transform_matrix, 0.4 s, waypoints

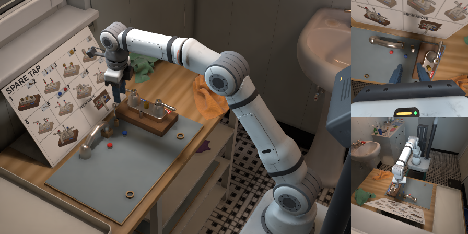R 688 4 174, 0 0 -100, 29 -96 0, 38. Base. Camera -123 968 1215, 39 -63 -67, -84 -54 1
matrix: 0.956 0.294 0.002 0.688 0.294 -0.956 -0.004 0.004 0.000 0.004 -1.000 0.174; gripper: 0.038
base: 0.000 0.000 0.000

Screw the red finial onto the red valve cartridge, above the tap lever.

matrix: 0.959 0.282 0.002 0.676 0.282 -0.959 0.001 0.079 0.002 -0.001 -1.000 0.127
